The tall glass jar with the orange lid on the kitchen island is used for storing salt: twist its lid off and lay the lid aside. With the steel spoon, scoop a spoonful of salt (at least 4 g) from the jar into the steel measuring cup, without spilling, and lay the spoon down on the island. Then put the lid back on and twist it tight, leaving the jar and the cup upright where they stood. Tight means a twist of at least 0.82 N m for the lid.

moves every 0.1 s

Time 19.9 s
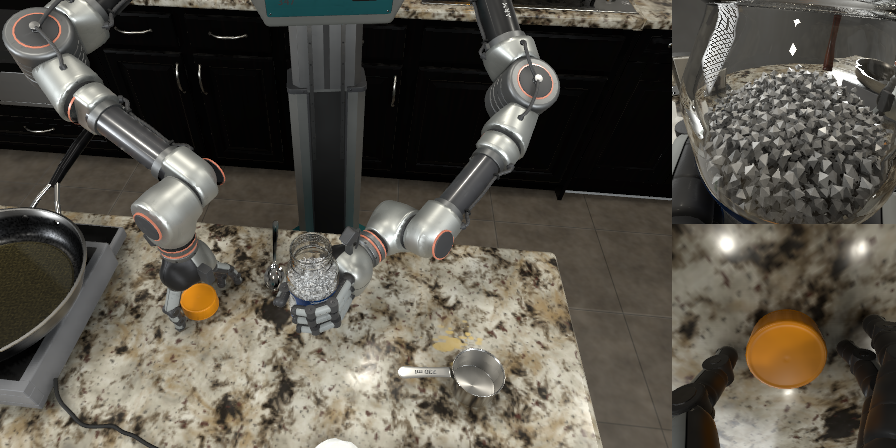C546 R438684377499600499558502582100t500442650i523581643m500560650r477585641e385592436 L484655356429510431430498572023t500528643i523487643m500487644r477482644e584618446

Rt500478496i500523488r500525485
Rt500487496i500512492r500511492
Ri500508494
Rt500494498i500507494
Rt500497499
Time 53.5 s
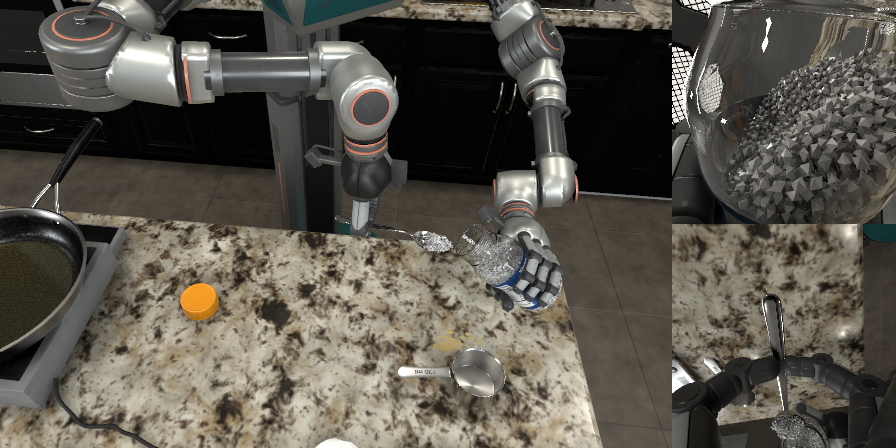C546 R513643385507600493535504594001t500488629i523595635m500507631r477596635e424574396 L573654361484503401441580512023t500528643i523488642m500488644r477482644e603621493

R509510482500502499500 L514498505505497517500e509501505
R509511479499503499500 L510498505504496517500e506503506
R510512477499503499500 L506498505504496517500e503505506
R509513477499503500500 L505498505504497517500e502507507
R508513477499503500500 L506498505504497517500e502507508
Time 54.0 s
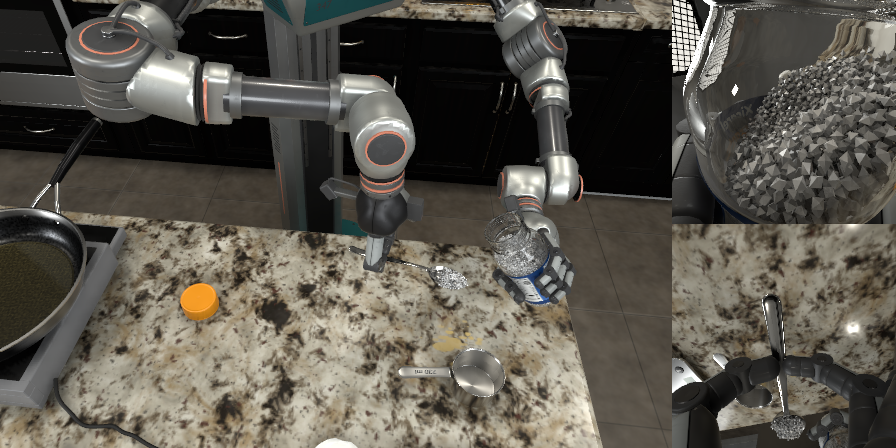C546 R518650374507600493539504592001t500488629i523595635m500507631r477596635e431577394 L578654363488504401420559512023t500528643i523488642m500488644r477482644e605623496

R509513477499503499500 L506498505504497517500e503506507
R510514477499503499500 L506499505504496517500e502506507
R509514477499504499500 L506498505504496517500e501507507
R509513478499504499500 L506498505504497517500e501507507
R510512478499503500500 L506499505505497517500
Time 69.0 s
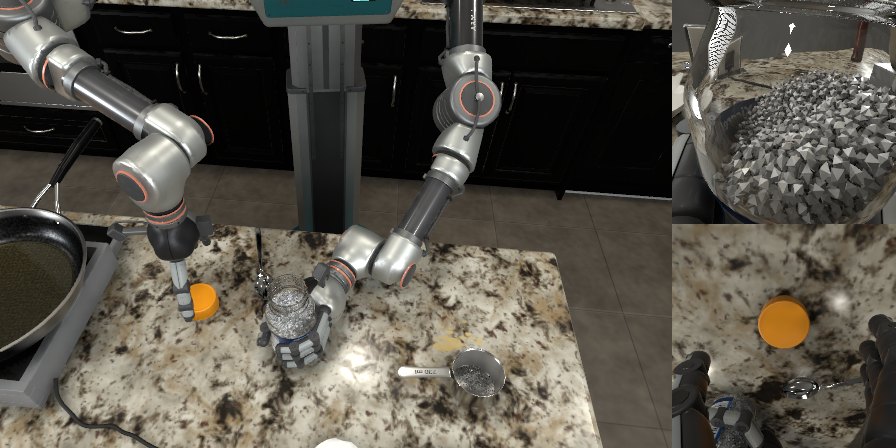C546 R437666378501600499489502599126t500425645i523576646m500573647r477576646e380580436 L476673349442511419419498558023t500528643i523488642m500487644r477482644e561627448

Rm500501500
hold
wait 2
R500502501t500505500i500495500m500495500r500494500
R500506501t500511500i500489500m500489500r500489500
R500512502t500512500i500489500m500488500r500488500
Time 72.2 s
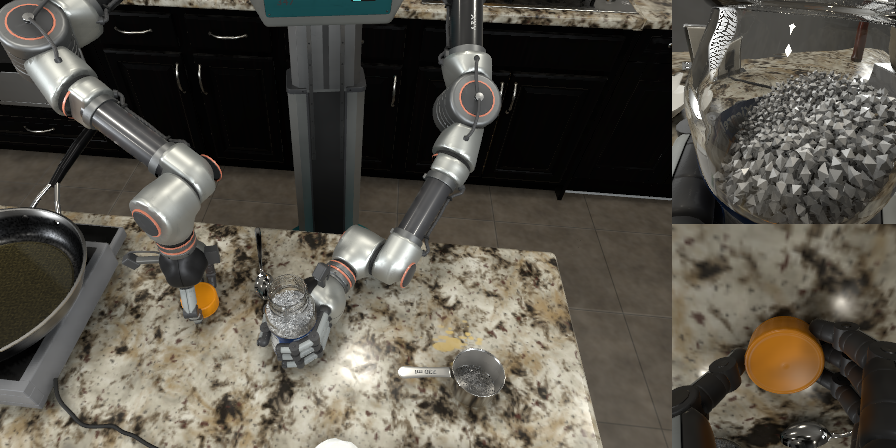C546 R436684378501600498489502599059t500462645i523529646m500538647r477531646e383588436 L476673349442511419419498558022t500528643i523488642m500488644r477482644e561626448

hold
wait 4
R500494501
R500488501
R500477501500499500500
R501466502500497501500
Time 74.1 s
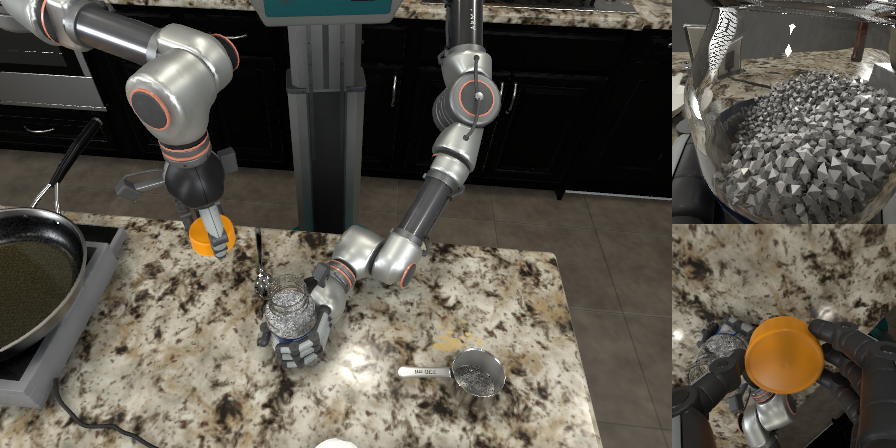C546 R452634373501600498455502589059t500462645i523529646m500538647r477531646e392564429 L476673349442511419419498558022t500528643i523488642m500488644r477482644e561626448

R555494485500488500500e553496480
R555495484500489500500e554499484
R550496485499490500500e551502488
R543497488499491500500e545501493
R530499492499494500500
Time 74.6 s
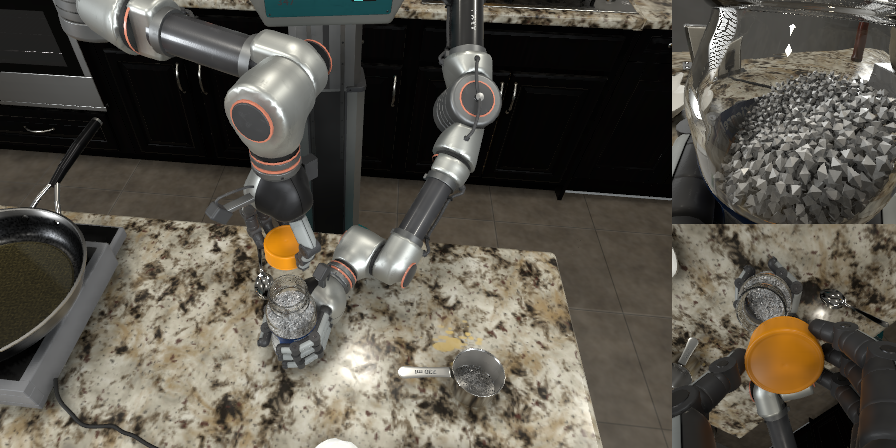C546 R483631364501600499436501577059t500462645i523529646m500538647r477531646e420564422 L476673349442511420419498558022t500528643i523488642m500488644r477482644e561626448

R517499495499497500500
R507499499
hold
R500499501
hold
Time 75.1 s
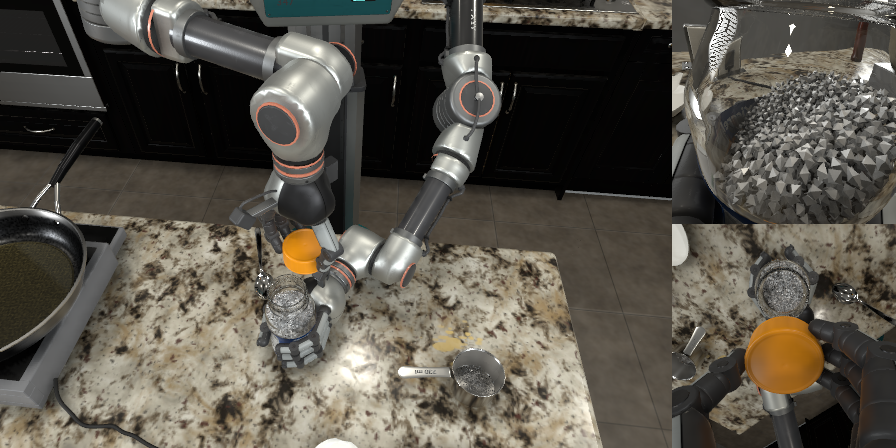C546 R487631362501600499434502575059t500462645i523529646m500538647r477531646e426564421 L476673349442511420419498558022t500528643i523488642m500488644r477482644e561626448

hold
hold
hold
R498502500498499501500
R496505499496499503500
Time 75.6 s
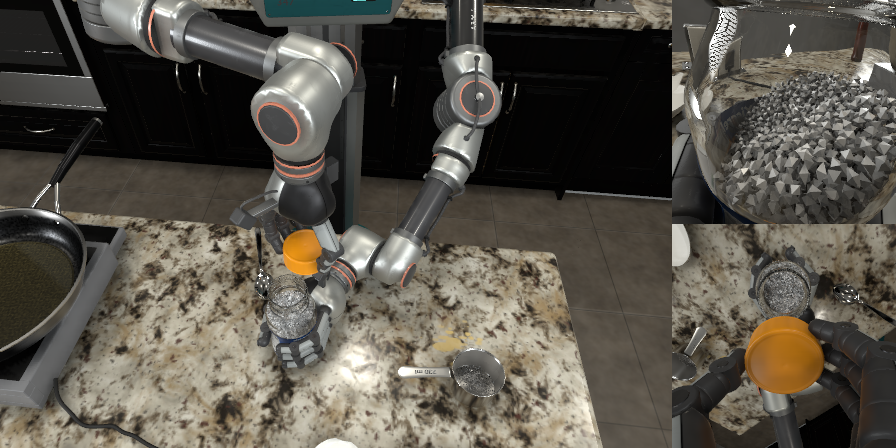C546 R487631362500600498434502575059t500462645i523529646m500538647r477531646e426565421 L476673349442511420419498558022t500528643i523488642m500488644r477482644e561626448

R494510496494500506500
R492514494492500509500
R491517494491499509500
R492517495492499508500
R494514496495500505500
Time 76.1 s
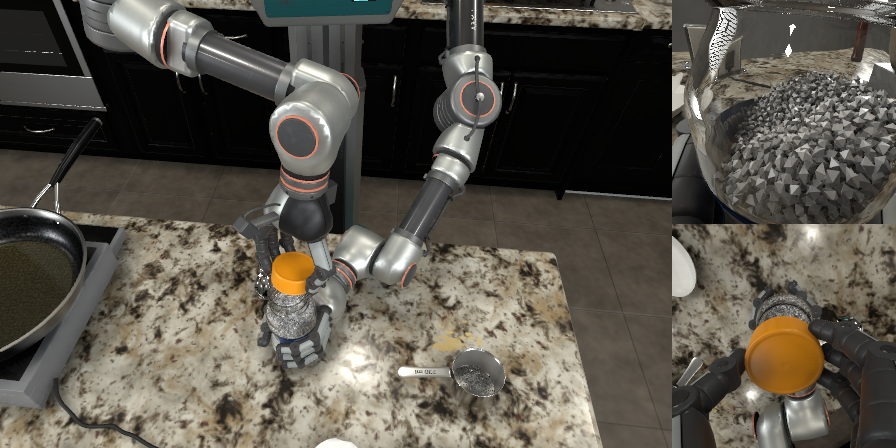C546 R483638358488598485433503574059t500462645i523529646m500538647r477531646e426567421 L476673349442511420419498558022t500528643i523488642m500488644r477482644e561626448

R496509498497500503500
R496505498
R497502498
R497500497
R497499498
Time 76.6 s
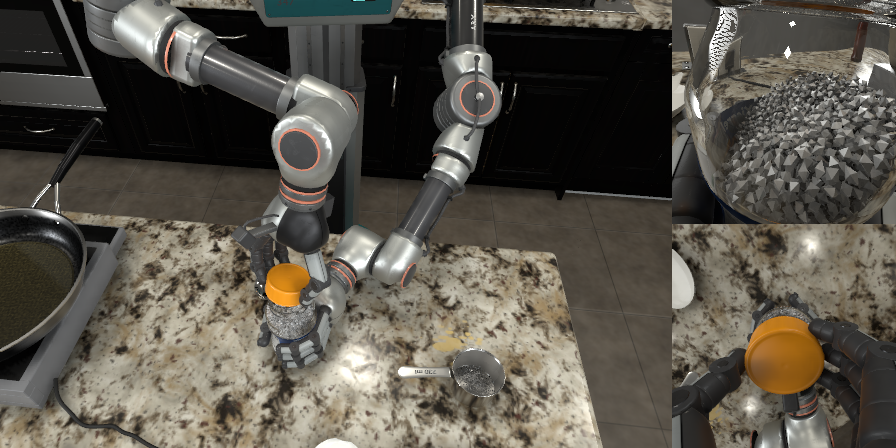C546 R480642356484597482432503574059t500462645i523529646m500538647r477531646e427569421 L476673349442512420419498558022t500528643i523488642m500488644r477482644e561626448

R497499499501500498500
R497500499503501496500
R497501499505501495500
R497501499506500493500
R498502499507500492500
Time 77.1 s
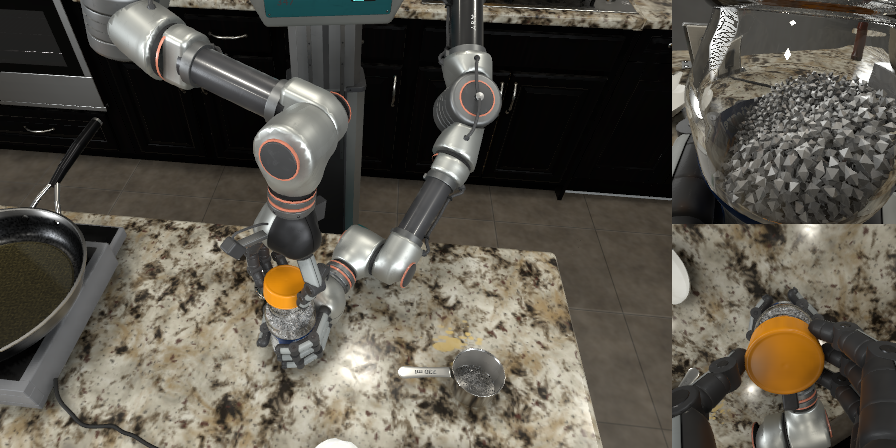C546 R480643355492599489433502574059t500462645i523529646m500538647r477531646e426570421 L476673349442512420419498558022t500528643i523488642m500488644r477482644e561626448

R498502499507500492500
R499502500505500494500
R500503501503500496500
R500503501502500498500
R501502501
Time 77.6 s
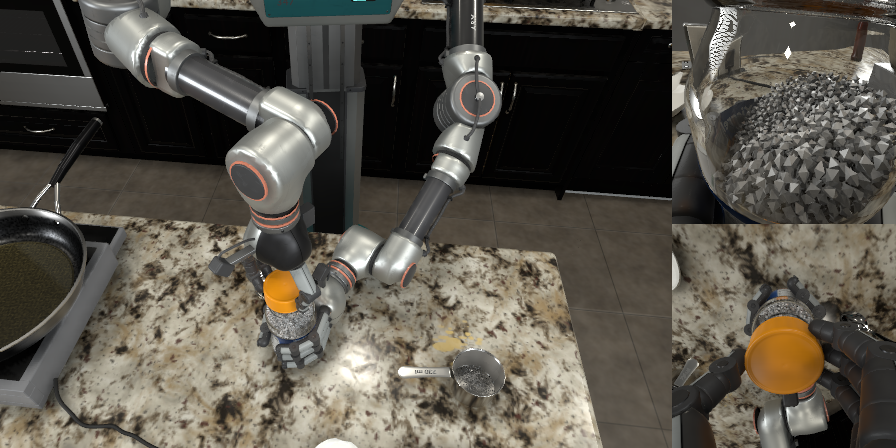C546 R480645355501600498433502575059t500462645i523529646m500538647r477531646e426573421 L476673349442512420419497558022t500528643i523488642m500488644r477482644e561626448

hold
hold
hold
hold
R500500502e498497501
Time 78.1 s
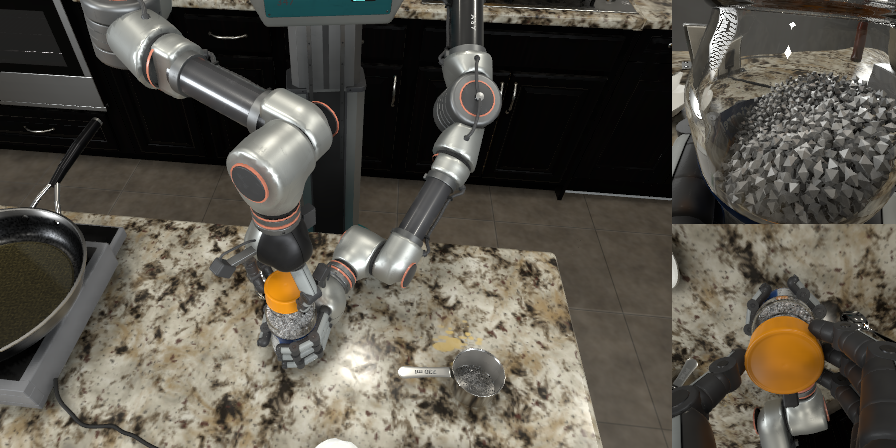C546 R480645355501600498433502575059t500462645i523529646m500538647r477531646e426573421 L476673349442512420419497558022t500528643i523488642m500488644r477482644e561626448

R500502502e498497501
R500504502
R501505501
R500504501
R500503501500503500500
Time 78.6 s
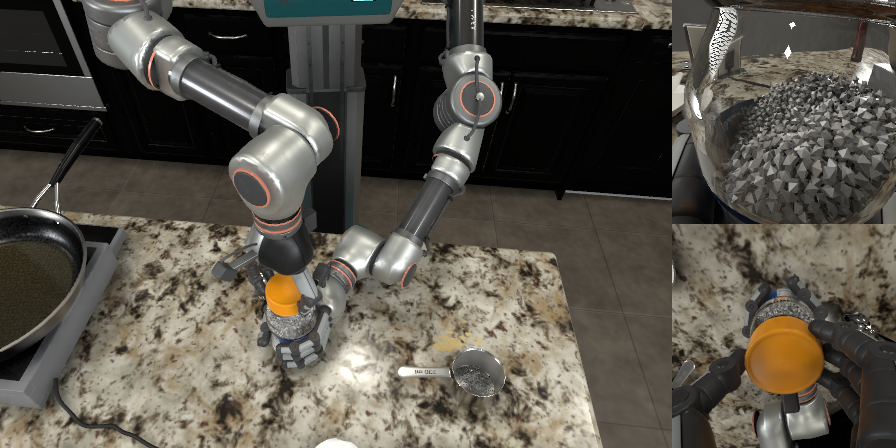C546 R480647356501600498433502575059t500462645i523529646m500538647r477531646e426573421 L476673349442512420419497558022t500528643i523488642m500488644r477482644e561626448

R500501501500522500500
R500501501499542499500
R500501501499551500500e499499500
R499501500499553500500
R500501500499554500500
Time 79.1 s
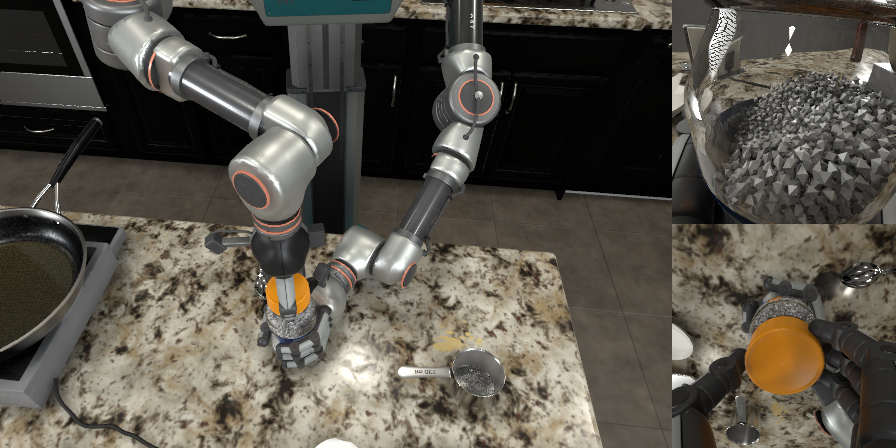C546 R480648357500600499489501599059t500462645i523529646m500538647r477531646e426574421 L476673349441511420419498559022t500528643i523488642m500488644r477482644e560626447

R500501500499554500500e499499500
R499501500499553500500
R499501500499553501500
R499501500499554501500e500498500
R499501500498554501500
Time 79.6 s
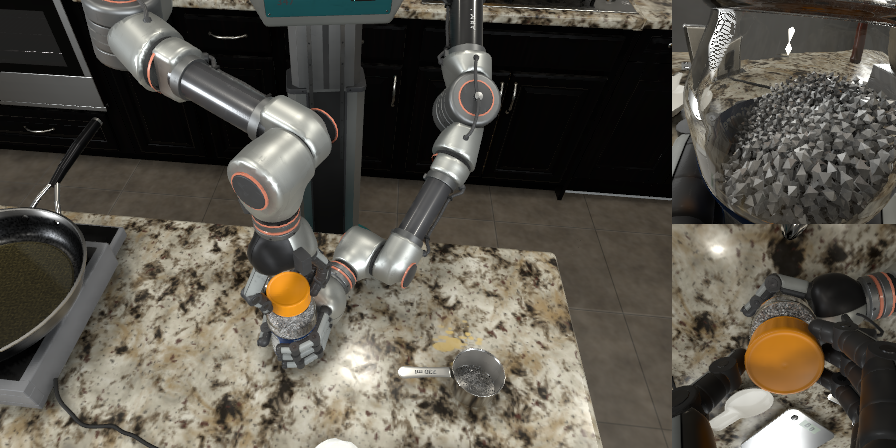C546 R482648358499600500584501555059t500462645i523529646m500538647r477531646e426573421 L476673349441511420419497559022t500528643i523488642m500488644r477482644e560626447

R499501500498553501500
R499501500499553501500e500497500
R499501500500553502500
R500501500500553502500
R500501500500554501500
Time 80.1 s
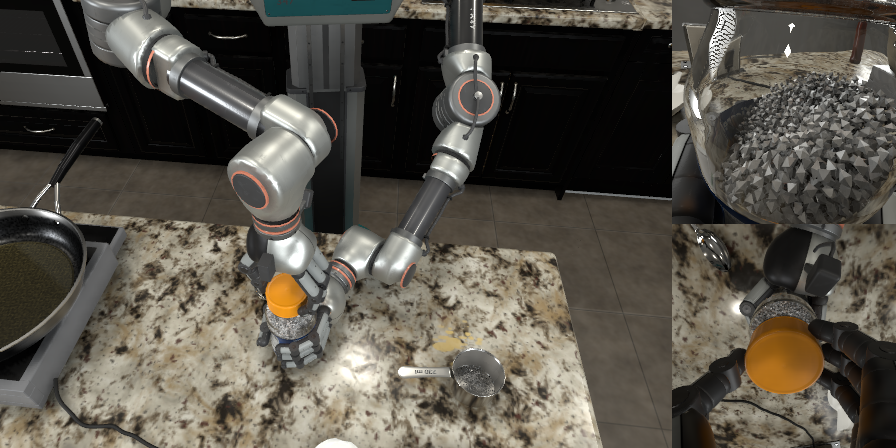C546 R483648357499600501595501469059t500462645i523529646m500538647r477531646e426573421 L476673349441511420419497559022t500528643i523488642m500488644r477482644e560626447

R499501501500554501500e501499500
R499501501500553501500
R500501501500553501500e502498500
R500501500500553501500
R500501500500553501500e502497501
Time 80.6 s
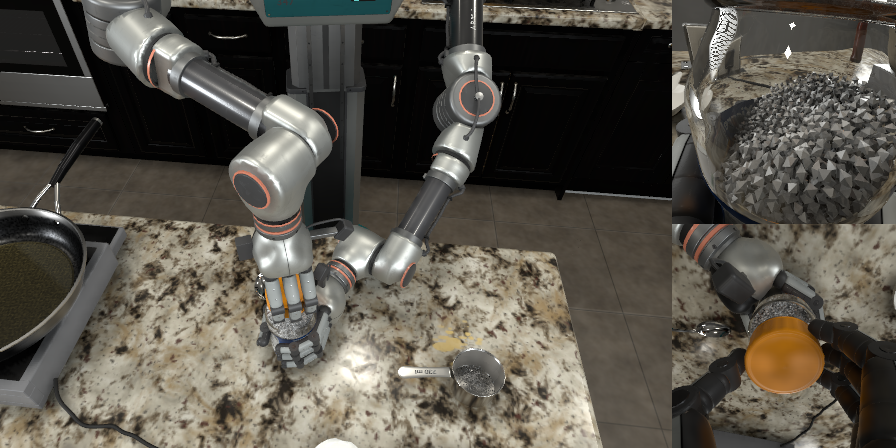C546 R483649356500600502516502401059t500462644i523529646m500538647r477531646e426572421 L476673349442512420419497559022t500528643i523488642m500488644r477482644e561626448

R500501500500554500500
R500501500500550500500
R499501500500531500500
hold
R499501501499503501500
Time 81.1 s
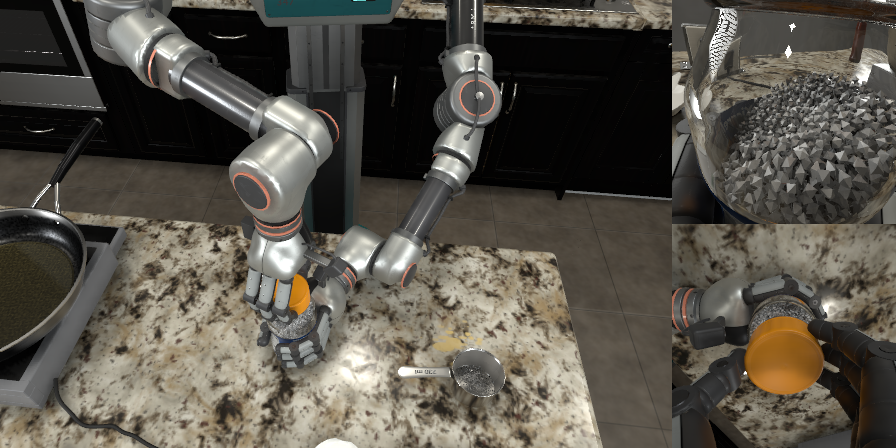C546 R483649355502600502451503413059t500462644i523528646m500538647r477531646e427572421 L476673349441511420419497559022t500528643i523488642m500488644r477482644e561626447

hold
hold
R499501500500501500500
hold
hold
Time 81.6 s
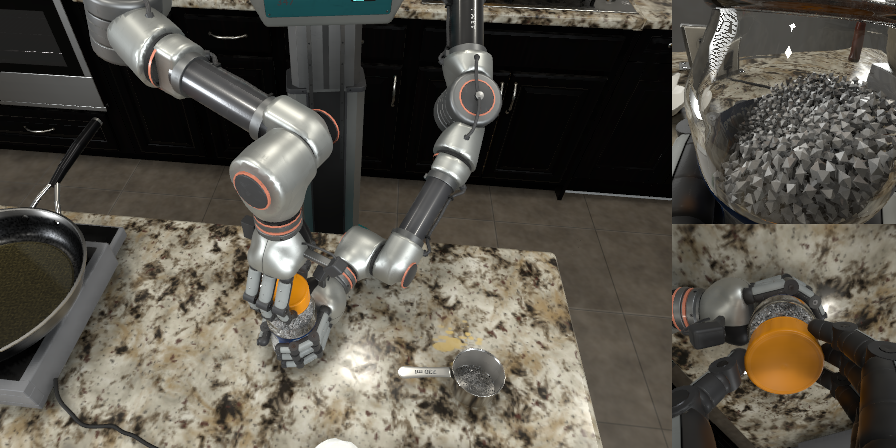C546 R483649355501600502451502413059t500462644i523528646m500538647r477531646e427572421 L476673349441511420420497559022t500528643i523488642m500488644r477482644e561626447

hold
hold
hold
hold
R499501500500509500500e501497500
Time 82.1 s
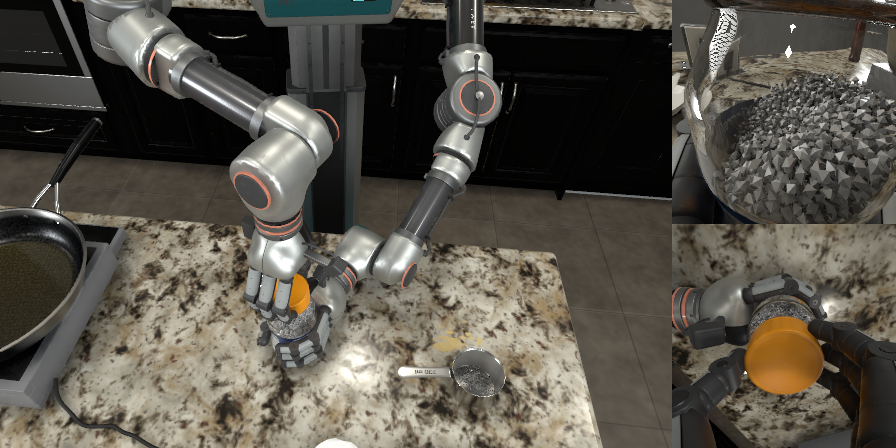C546 R483649355501600502450502413059t500462644i523528646m500538647r477531646e427572421 L476673349441511420420497559022t500528643i523488642m500488644r477482644e561626447

R499501500500515500500
R500501500499518501500
R500501500499518501500
R499501500500512500500
hold
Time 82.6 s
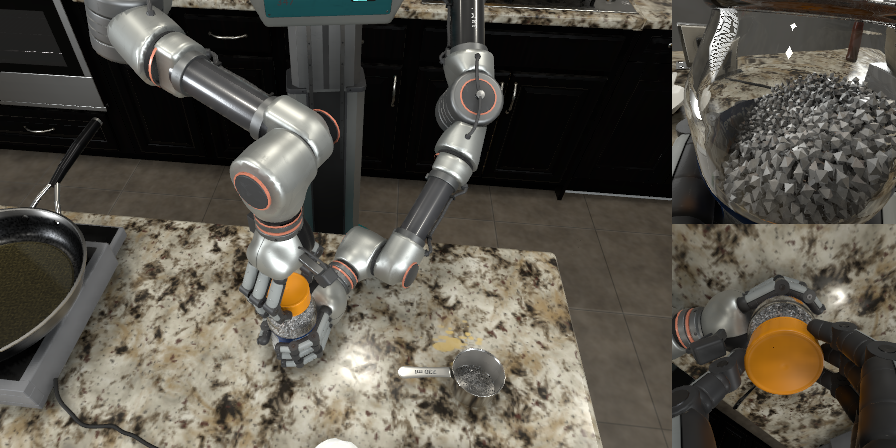C546 R482649355502600502433503426058t500462644i523528646m500538647r477531646e427571421 L476673350439511421421497561022t500528643i523488642m500488644r477482644e561625447

hold
L500499498499496499500t500479493i500505499m500510497r500509498
Lt500493498i500502499m500503499r500503499
Lt500501500i500499500m500499500r500499500
hold
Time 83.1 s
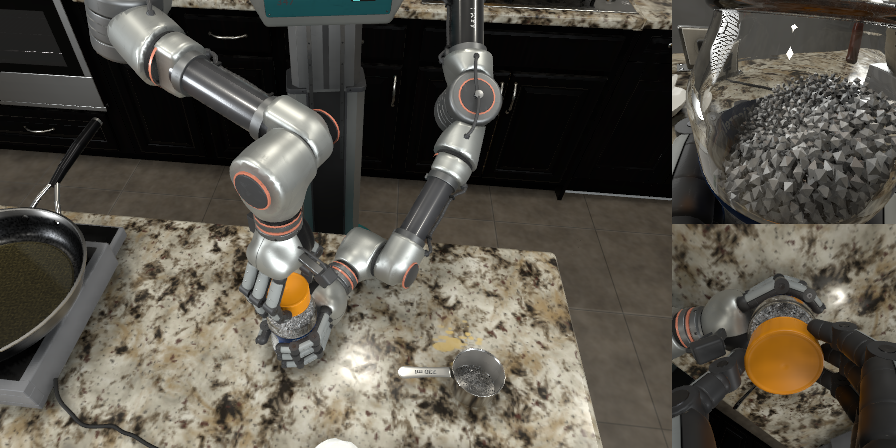C546 R482649355502600502432502426059t500462644i523528646m500538647r477531646e427571421 L476673349440510421420498561027t500531643i523486642m500486644r477481644e561625447

Rt500532492m500475494 Lt500499500i500498500m500498500r500498500
Lt500499500i500498500m500498500r500498500
Lt500504500i500492501m500492500r500492500
Lt500512501i500478503m500476502r500482502
Lt500521501i500468503m500470502r500473502
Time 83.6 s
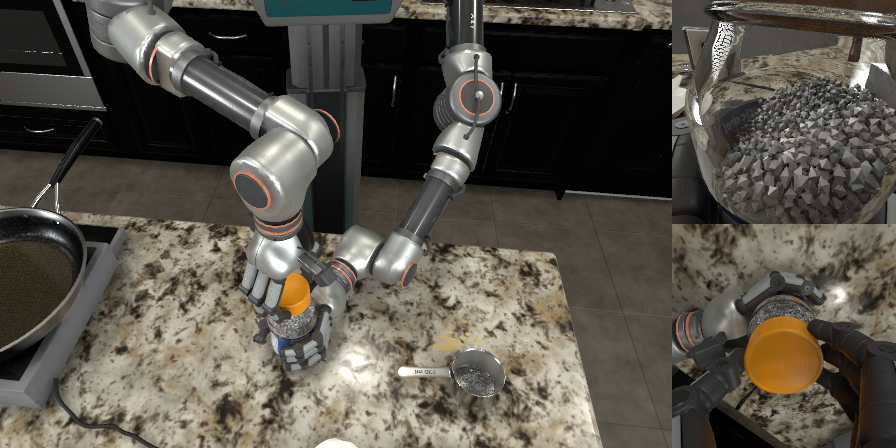C546 R482649355502600501431502428059t500461645i523528646m500538647r477530646e427571421 L476672349441511420419498559047t500538644i523473645m500473645r477469645e561626447

Lt500527500i500461500m500472501r500467500
Lt500521501i500471500m500478501r500477500
L500501500500500500500t500520500i500482500m500481500r500484500
Lt500517500i500489501m500481500r500488500
Lt500515500i500492501m500487500r500487500
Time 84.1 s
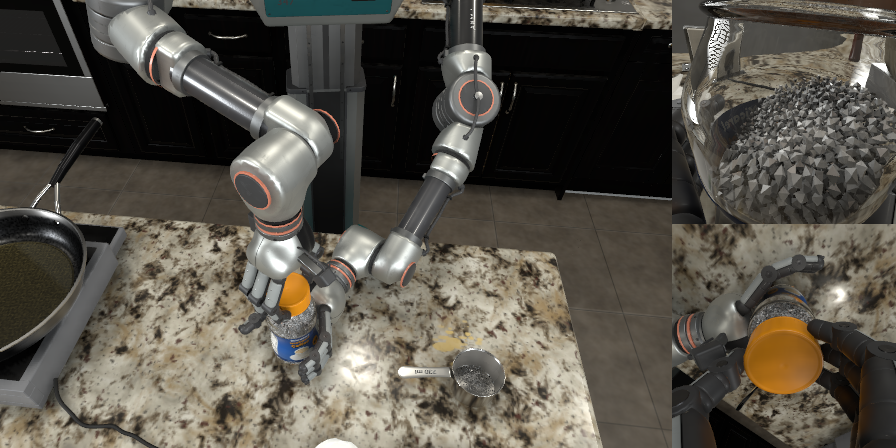C546 R482649355502600501430502428059t500461645i523528646m500537647r477530646e427571421 L476672349442511419419498558106t500565645i523438646m500442647r477439646e560626448

Li500492501m500488500r500490500
Lt500504500
Lt500499500i500497500
hold
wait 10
R499501500500503500500
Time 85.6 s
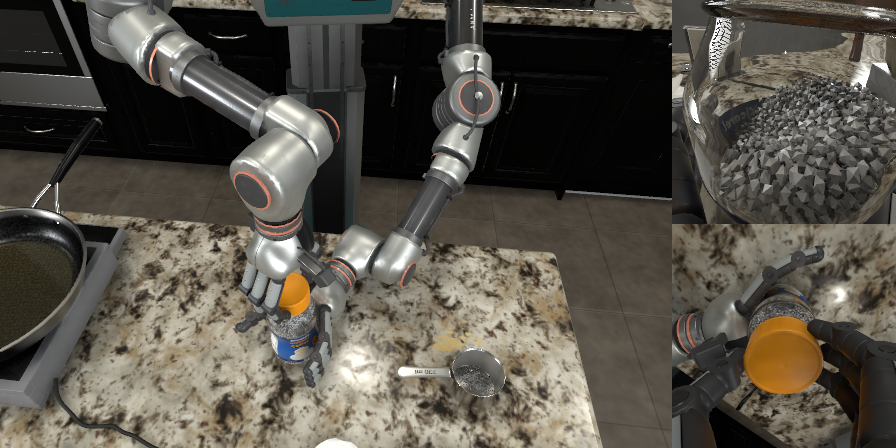C546 R482649355502600501430502428059t500461645i523528646m500537647r477530646e427571421 L476672349442511419419498558125t500572645i523429647m500429647r477429646e560626448

R499501500500516500500
R500501499500530500500
R500501500500537500500e503496499
R501500501500536500500
R501500500500522500500
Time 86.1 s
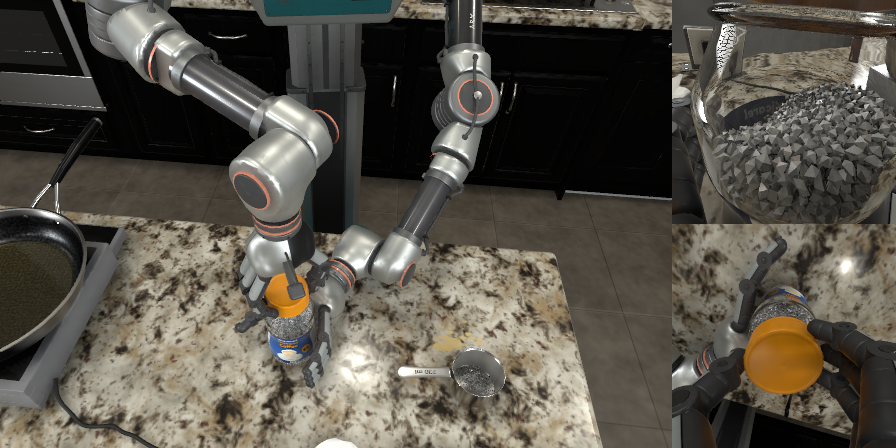C546 R481649355502600500404502472059t500461645i523528646m500537647r477530646e427570421 L476673349442511419419498558125t500572645i523429647m500429647r477429646e560626448

hold
R500500499500501499500
hold
Rt500532492i500489497m500478495r500484496
R501500500500500500500t500516498i500494499m500489499r500492499 L502500502
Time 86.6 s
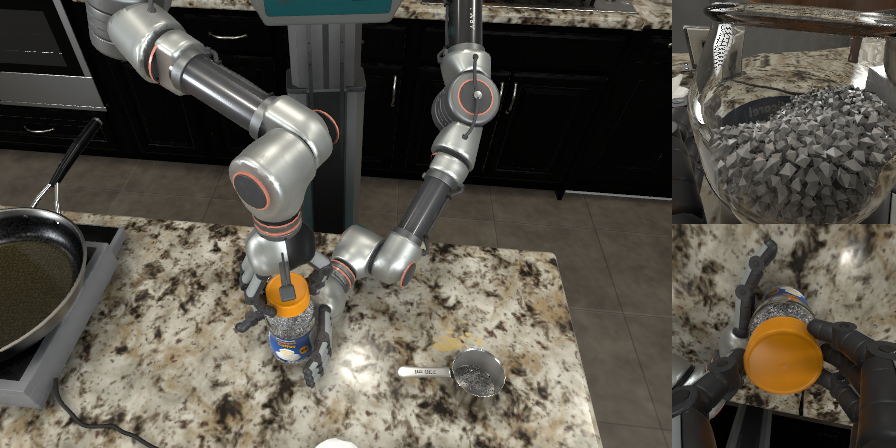C546 R481649355502600500402502478059t500461645i523528646m500537647r477530646e427570421 L476673349442511419419498558125t500572645i523429647m500429647r477429646e560626448

Rt500499500i500500501m500500501r500500501 L505498505
Ri500501500m500501500r500501500 L509496511
Rt500499500i500502500m500501500r500502500 L513495518
Rt500499500i500502500m500502500r500502500 L517493524
Rt500497500i500503500m500503500r500503500 L521492527
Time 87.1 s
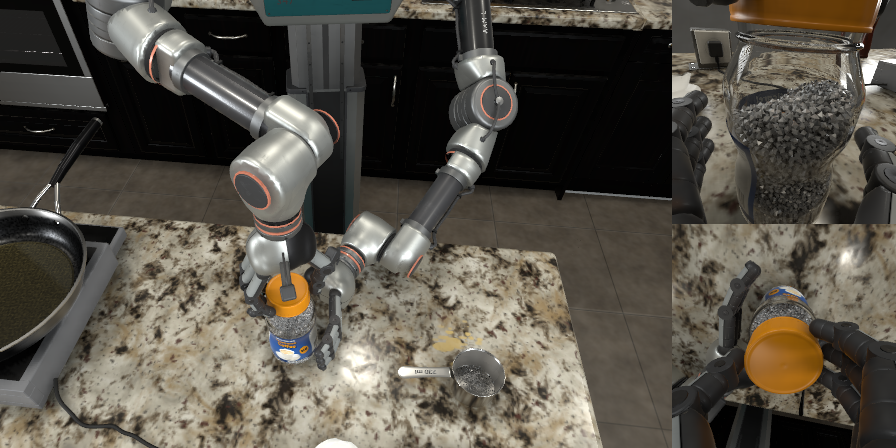C546 R481649355502600500402502478064t500458645i523530646m500540647r477532647e427570421 L482670357442512419419498558125t500572645i523429647m500429647r477429646e573633454

Rt500491500i500516500m500509500r500514500 L523491529
Rt500486500i500525499m500514499r500523499 L523489529
R499498500t500484500i500526500m500516500r500524499 L523485529
R499494500t500489500i500515500m500510500r500514500 L523481529
R500486500t500495500m500504500r500505500 L520479528
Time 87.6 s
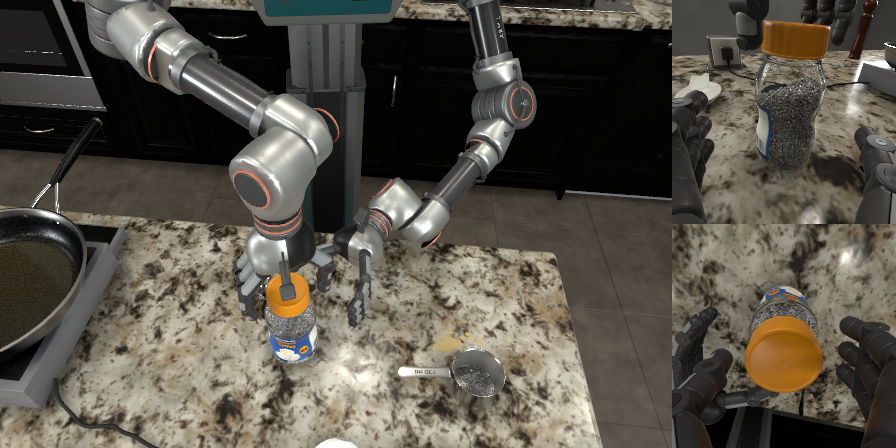C546 R481648355502600500402502478094t500444645i523556647m500556647r477556646e427570421 L494663373442512420419498558125t500572645i523429647m500429647r477429646e589644474

R500478501 L516478525
R497472502i500499500r500499500 L513482519
R494469505 L509488513e489515529
R490467508 L504494507e498505512
R485468511 Le501501503
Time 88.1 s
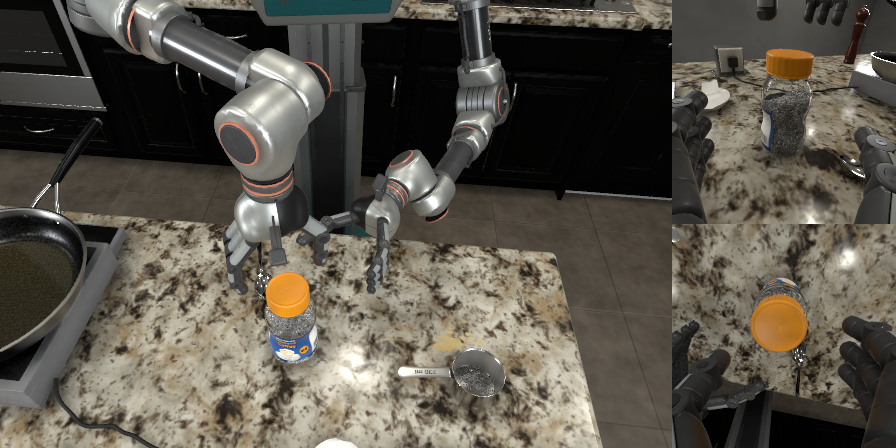C546 R479634357502600500402502478095t500443645i523556647m500556647r477556647e421561422 L501655382442511419419498558125t500572645i523429647m500429647r477429646e585655494

R483470512 L500500500
R484475511e480482506
R488482508 Le500500500
R493489506
R497495503
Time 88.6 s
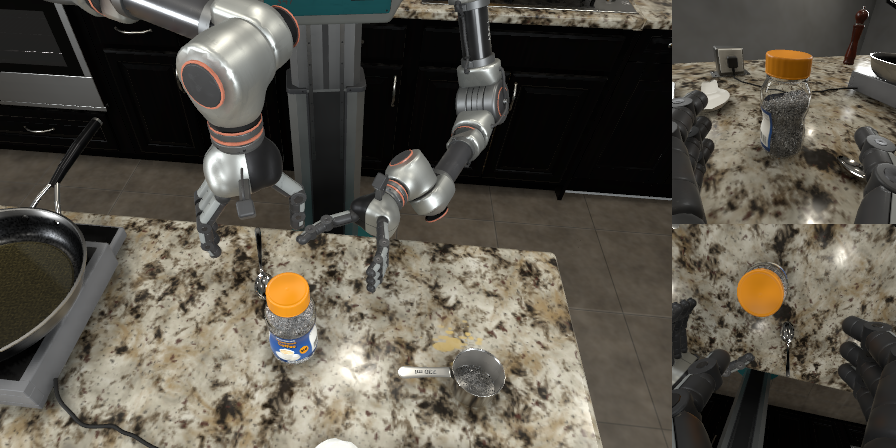C546 R471620362502600500402502478095t500443645i523556647m500556647r477556647e411553424 L501655382442511419419498558125t500572645i523429647m500429647r477429646e585655494

hold
hold
R500500500
hold
hold
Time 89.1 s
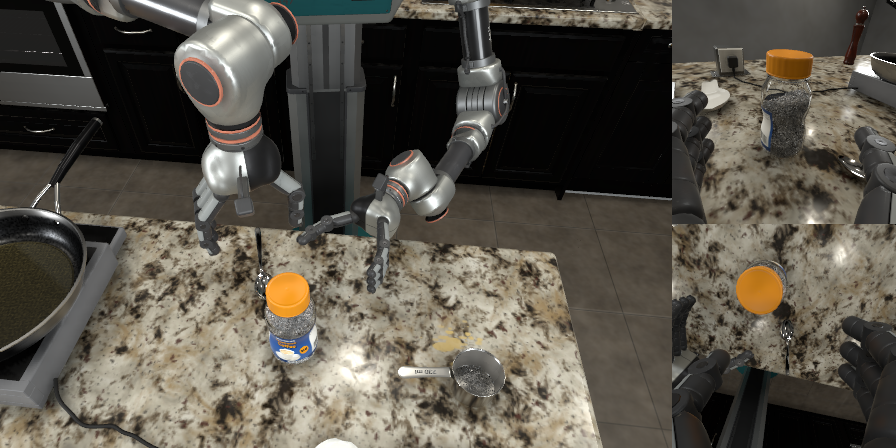C546 R471620363502600500402502478095t500443645i523556647m500556647r477556647e411553424 L501655382442511419419498558125t500572645i523429647m500429647r477429646e585655494

hold
hold
hold
hold
hold
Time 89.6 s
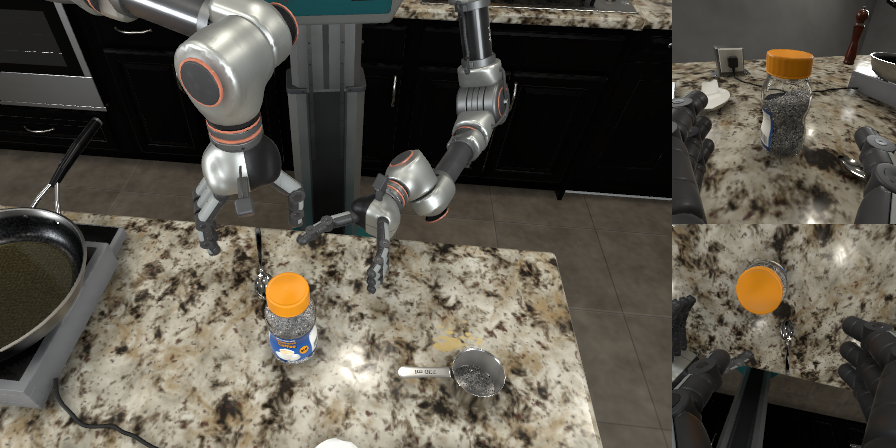C546 R471620362502600500402502478095t500443645i523556647m500556647r477556647e411553424 L501655382442511419419498558125t500572645i523429647m500429647r477429646e585655494

done
